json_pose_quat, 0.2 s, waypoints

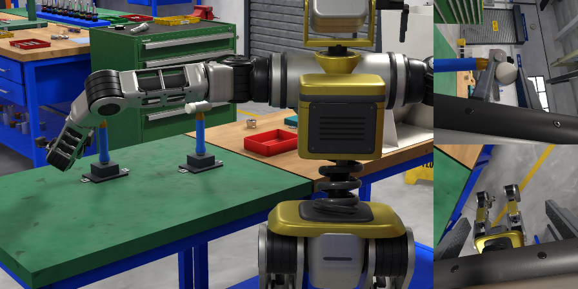R 316 -129 413, 0 0 -100, 0 -100 0, 110. L 298 647 192, 98 -6 19, -20 -18 96, 31. Base. Camera -1504 145 689, 95 8 -30, 8 -100 -1
{"right": {"position": [0.316, -0.129, 0.413], "rotation": [0.001, -1.000, 0.000, 0.000], "gripper": 0.110}, "left": {"position": [0.298, 0.647, 0.192], "rotation": [0.509, 0.504, 0.390, 0.579], "gripper": 0.031}, "base": [0.000, 0.000, 0.000]}

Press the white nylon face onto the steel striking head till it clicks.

{"left": {"position": [0.298, 0.648, 0.192], "rotation": [0.508, 0.506, 0.389, 0.578], "gripper": 0.021}}
